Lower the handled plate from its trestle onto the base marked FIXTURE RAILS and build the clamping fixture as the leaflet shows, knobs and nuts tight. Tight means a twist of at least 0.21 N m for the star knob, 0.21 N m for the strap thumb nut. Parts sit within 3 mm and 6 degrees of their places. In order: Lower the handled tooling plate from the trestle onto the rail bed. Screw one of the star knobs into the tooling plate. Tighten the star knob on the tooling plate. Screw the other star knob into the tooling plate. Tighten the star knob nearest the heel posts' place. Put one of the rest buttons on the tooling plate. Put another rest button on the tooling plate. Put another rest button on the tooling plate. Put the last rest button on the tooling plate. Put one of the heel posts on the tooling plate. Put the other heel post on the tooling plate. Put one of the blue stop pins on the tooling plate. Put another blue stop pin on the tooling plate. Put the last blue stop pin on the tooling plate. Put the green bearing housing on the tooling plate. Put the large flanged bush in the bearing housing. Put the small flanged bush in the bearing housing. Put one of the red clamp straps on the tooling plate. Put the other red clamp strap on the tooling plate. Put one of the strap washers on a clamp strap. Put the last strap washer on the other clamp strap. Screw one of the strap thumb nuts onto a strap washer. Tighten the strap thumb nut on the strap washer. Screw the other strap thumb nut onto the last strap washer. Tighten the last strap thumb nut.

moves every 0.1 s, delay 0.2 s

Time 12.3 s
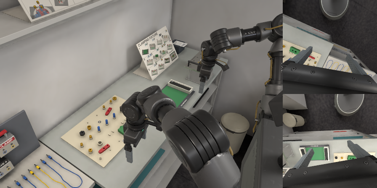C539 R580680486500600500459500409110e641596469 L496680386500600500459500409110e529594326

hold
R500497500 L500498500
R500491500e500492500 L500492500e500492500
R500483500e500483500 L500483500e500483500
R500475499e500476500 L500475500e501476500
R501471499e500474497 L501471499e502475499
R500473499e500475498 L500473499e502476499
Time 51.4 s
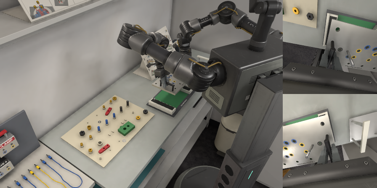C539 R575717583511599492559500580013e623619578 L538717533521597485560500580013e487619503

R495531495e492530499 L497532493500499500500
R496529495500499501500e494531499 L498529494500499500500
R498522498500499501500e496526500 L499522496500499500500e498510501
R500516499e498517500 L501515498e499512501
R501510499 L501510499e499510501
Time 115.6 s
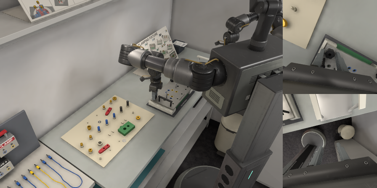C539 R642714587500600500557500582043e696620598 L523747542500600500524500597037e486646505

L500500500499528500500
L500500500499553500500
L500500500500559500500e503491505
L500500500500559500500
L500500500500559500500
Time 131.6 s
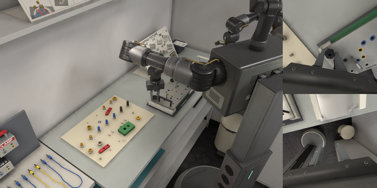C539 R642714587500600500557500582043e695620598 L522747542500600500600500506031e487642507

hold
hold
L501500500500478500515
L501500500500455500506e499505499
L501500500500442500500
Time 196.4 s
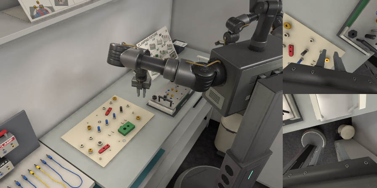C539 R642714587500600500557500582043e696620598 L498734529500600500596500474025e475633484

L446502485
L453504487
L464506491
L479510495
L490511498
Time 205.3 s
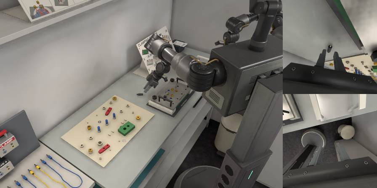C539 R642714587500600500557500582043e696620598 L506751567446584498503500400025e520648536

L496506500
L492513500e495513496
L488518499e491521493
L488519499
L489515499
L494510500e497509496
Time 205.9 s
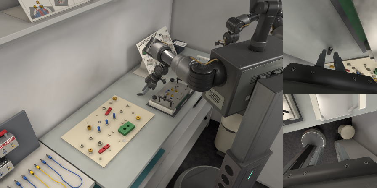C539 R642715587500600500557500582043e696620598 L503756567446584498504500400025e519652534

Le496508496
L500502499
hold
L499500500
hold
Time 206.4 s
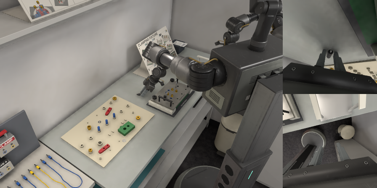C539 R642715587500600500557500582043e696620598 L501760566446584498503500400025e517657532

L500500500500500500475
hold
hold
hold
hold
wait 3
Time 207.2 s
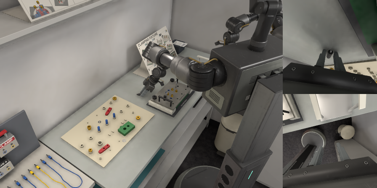C539 R642714587500600500557500582043e696620598 L501760566446584498503500400023e517658532

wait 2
L500490500
L500479500500499498500
L502466500501494490500
L504459498502488481500
L507454499504484474500
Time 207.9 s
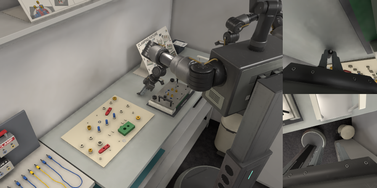C539 R642715587500600500557500582043e696620598 L501757567447585498504500400015e516655532

L510453500505483471500
L518458502506484472500
L525465503507485474500
L535476505508485476500
L541484507510485476500
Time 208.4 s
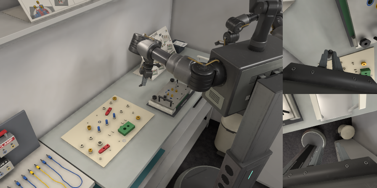C539 R642714587500600500557500582043e696620598 L505736567485599496527501404015e498638519

L549493508512484475500
L552496508514483474500
L555497509516483473500
L555496510518483474500
L555496511520482475500
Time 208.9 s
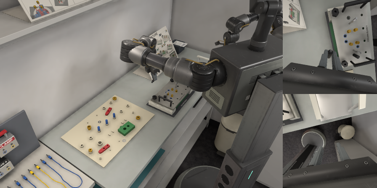C539 R642715587500600500557500582043e696620598 L526728570524596515552500415015e486643506

L554495512522482477500
L553495512523482478500
L549496510523483480500
L540506507516487486500
L530516504
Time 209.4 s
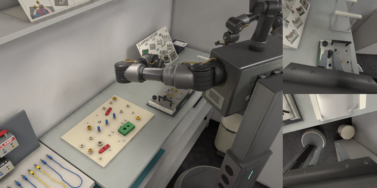C539 R642714587500600500557500582043e696620598 L553726575548569555575501434015e480665491

L518524502
L508528500
L501524500
L499516499
L500509499
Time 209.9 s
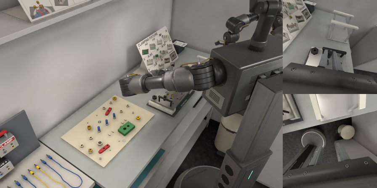C539 R642715587500600500557500582043e696620598 L566734578549554569582500442015e486682488

hold
hold
hold
hold
hold
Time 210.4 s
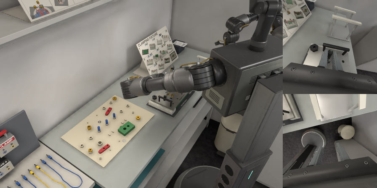C539 R642714587500600500557500582043e696620598 L566739577548554569582500442015e487685487

L500504499
L500508499
L500511499
L500509500e502503500
L499506500e501501501
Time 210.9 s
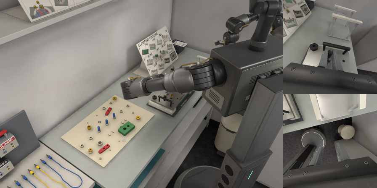C539 R642714587500600500557500582043e696620598 L566741577549554569582500442015e488686487

Le500500501
hold
hold
hold
L500503500
L500506500501500500514
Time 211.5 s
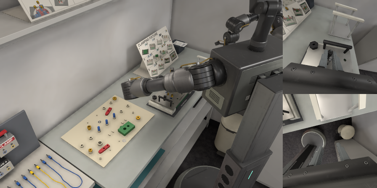C539 R642714587500600500557500582043e696620598 L566743577549554569582500442015e488687487

L500505500501500500508
hold
hold
hold
hold
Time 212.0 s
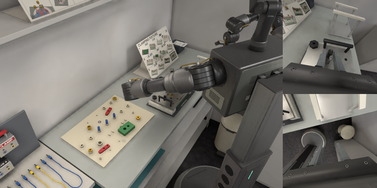C539 R642714587500600500557500582043e696620598 L565744577549553569582500442023e489688487

L500490499
L500479499
L500466500
L501461500
L501464500
L500471500
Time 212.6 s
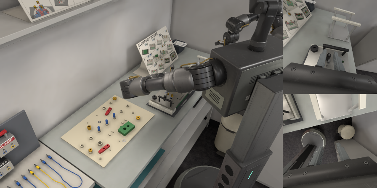C539 R642714587500600500557500582043e696620598 L565735577549553569582500442023e487684487

L499479500499500500500
L497482499498500501500e495481506
L489489493496499502500
L478495485494499504500
L465502476492498505500
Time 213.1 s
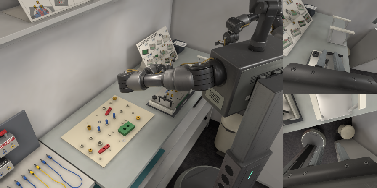C539 R642714587500600500557500582043e696620598 L565723577548555568582500443023e483675489

L455505470490498507500
L448508467489498508500
L448508466488498508500
L447509466487498508500e487475472
L447510465487498508500e489476472
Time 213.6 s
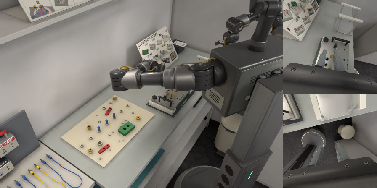C539 R642714587500600500557500582043e696620598 L545724564539569561584500446023e476665479

L447510465487497507500e491478473
L447509464487497507500
L446508465487497508500
L446508465487498508500
L447509465487498507500
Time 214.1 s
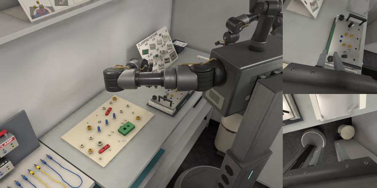C539 R642715587500600500557500582043e696620598 L519729547527585546586500450023e471654464

L447509464487498507500
L447508464487498507500
L447508464487498507500
L447508464487497507500e499491493
L447507465487497507500
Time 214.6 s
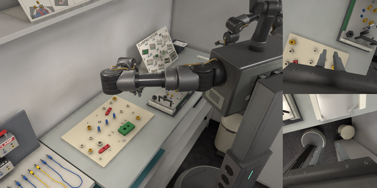C539 R642714587500600500557500582043e696620598 L492733529515595527588499453023e469649454

L447507465487498507500
L449508466487498507500
L454509469488498506500
L463510476491499505500
L477512485
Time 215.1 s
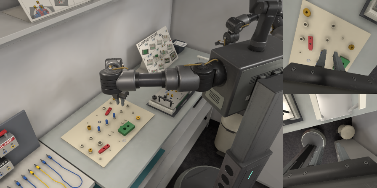C539 R642714587500600500557500582043e696620598 L467736512504600506590499457023e469646451

L489513493498500502500
L497509498
L500505500
hold
hold
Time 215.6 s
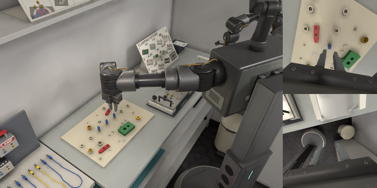C539 R642714587500600500557500582043e696620598 L458742506500600500591500458023e469648452

hold
L500511501
L499521502
L499528502
L499525502
L501516500
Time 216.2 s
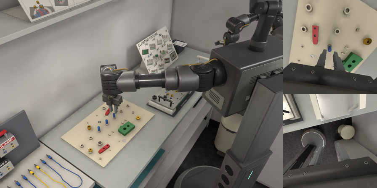C539 R642714587500600500557500582043e696620598 L458747507500600500591500458023e469650453

L501506499
hold
L500500500
L500500500500500500477
hold
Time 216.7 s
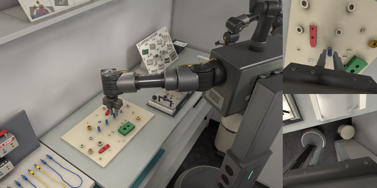C539 R642714587500600500557500582043e696620598 L458753507500600500591500458023e470653455

L500500500
hold
hold
hold
hold
hold
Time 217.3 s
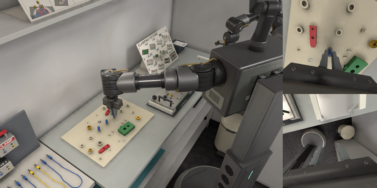C539 R642714587500600500557500582043e696620598 L458753507500600500591500458013e470653455

L500492500
L501484501
L507478505500499500500
L516477509
L529480517500498500500
L539485524e501494518
L546489529500498500500e502497527
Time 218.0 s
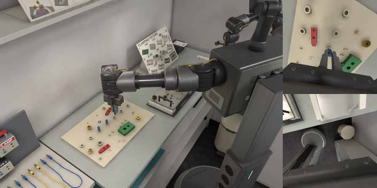C539 R642714587500600500557500582043e696620598 L461746509500600500591500459013e469650455

L548490530500497500500e503497532
L549492529500497499500e504495535
L548491529500497499500e506490539
L549491530500497500500e510487546
L548491530499497500500e512489546
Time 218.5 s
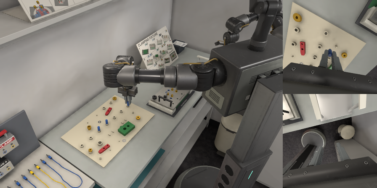C539 R642715587500600500557500582043e696620598 L482740522500600500593500462013e470648467

L549492530500497500500e515488549
Re501502500 L548494529500497499500e519489547
L548492530500498499500e521490546
L549497529500498500500e525498547
L550499530500497500500
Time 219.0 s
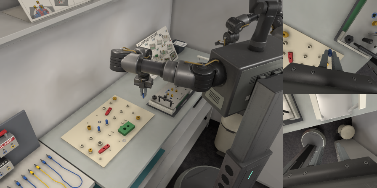C539 R642714587500600500557500582043e696620598 L506735537500600500595500467013e477642490

L550500530500497500500e531497547
Re500501500 L549502530500497499500e535494545
L546502529501497500500e537495541
L539505524
L531507519500499500500
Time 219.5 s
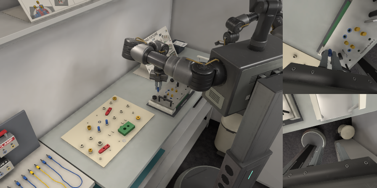C539 R642714587500600500557500582043e696620598 L531735551500600500596500472013e492640513

L518510511
L508512504
L501509500
hold
hold
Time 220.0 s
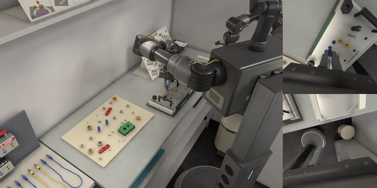C539 R642714587500600500557500582043e696621598 L544739560500600499597500474013e503643524

hold
L501504500
L500508500
L500511500
L500509500
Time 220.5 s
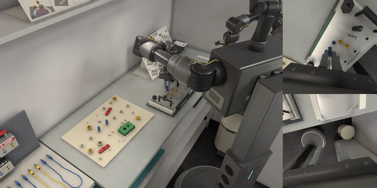C539 R642714587500600500557500582043e696621598 L544741560500600500597500474013e503644524

hold
hold
L500500500
hold
hold
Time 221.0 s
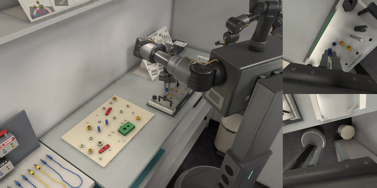C539 R642714587500600500557500582043e696621598 L544744560500600500596500474013e504647525

L500503500
L500506500500499500515
L500506500500499500508
hold
hold
hold
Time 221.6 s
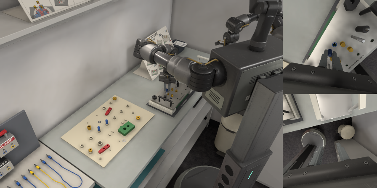C539 R642714587500600500557500582043e696621598 L544746560500600500597500475021e504648525

hold
L501490499
L500480499
L496472497501501500505
L489472492
L478478485500502500500
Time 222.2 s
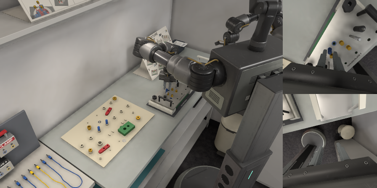C539 R642715587500600500557500582043e696621598 L544741559500600500597500475021e503646524

L468485478499503500500
L459494471499504500497
L453499467500505500500e465494458
L450503465500506500500e466497454
L450503465500506500500e469498452
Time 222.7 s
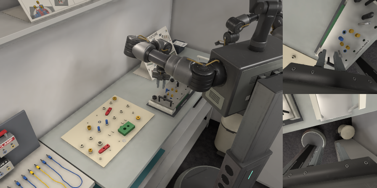C539 R642715587500600500557500582043e696621598 L530733550500600500595500470023e492639514

L450503464499505500500e472498451
L450501465500505500500
L451502465500505500500
L451503465500505500500
L450502465500505500500
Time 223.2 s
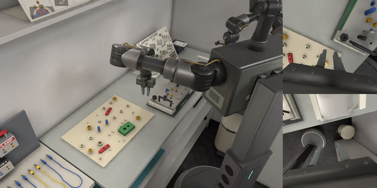C539 R642714587500600500557500582043e696620598 L505734532500600500592500461023e477637489

L449502465500505500500
L451502465500505501500
L451502465499505501500
L451502465499505501500e497500462
L450503465500506500500e499499465
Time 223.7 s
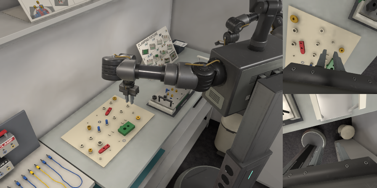C539 R642714587500600500557500582043e696621598 L480736515500600500588500453023e470639464

L450503465500506500500
L452503466500505500500
L458505470500504501500
L466507476500503501500
L479510486
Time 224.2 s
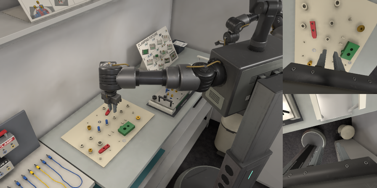C539 R642714587500600500557500582043e696621598 L456737498501600500583499445023e469639447

L490511494
L498509499
hold
hold
L500500500
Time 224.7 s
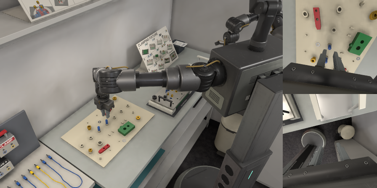C539 R642715587500600500557500582043e696621598 L448742493500600500582500443023e469641444

hold
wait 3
L500510501
L500521501500501500500
L500528501
L500525501
